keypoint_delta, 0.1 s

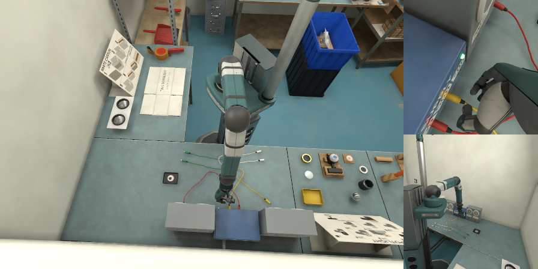R 155 1205 210, 57 74 -37, -76 64 9, 13, tips 17 28 106, 17 67 108, 7 44 73. Base. Camera 1267, 1 88 47, 100 -1 0

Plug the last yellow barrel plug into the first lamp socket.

R513479521503501509509495501t500500500i500500500m500500501 B500500500
